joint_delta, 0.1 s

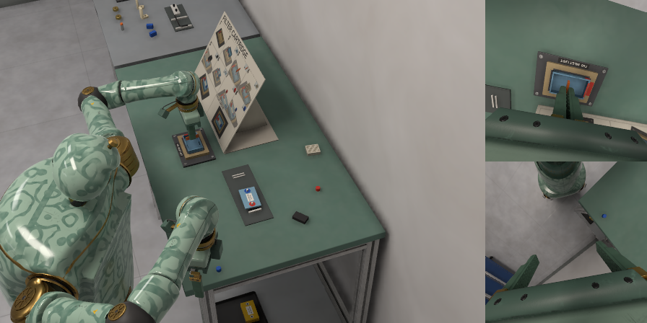R joints 132 21 -95 107 -95 106 -129, 410 -40 207, 0 0 -100, 0 100 0, 110. L joints 112 130 -91 121 130 -123 63, 196 574 66, 0 0 -100, -50 87 0, 3. Torso joints 244. Base. Camera 739 -895 1461, -18 69 -70, 98 21 -5

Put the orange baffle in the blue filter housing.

L513510494508485507493497 B500500500
